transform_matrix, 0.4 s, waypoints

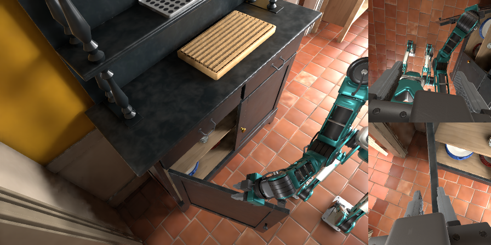R 560 -305 797, 28 -49 -83, -86 -50 1, 28. L 402 -78 1217, 0 0 -100, 0 -100 0, 94. Camera 784 -199 1629, -30 -48 -83, -72 68 -13
right matrix: 0.421 -0.864 0.276 0.560 -0.714 -0.503 -0.486 -0.305 0.559 0.007 -0.829 0.797; gripper: 0.028
left matrix: 1.000 0.002 0.002 0.402 0.002 -1.000 -0.002 -0.078 0.002 0.002 -1.000 1.217; gripper: 0.094

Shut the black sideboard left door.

right matrix: 0.419 -0.861 0.287 0.592 -0.714 -0.508 -0.481 -0.289 0.560 -0.003 -0.828 0.746; gripper: 0.016
left matrix: 1.000 0.002 0.002 0.403 0.002 -1.000 -0.002 -0.078 0.002 0.002 -1.000 1.217
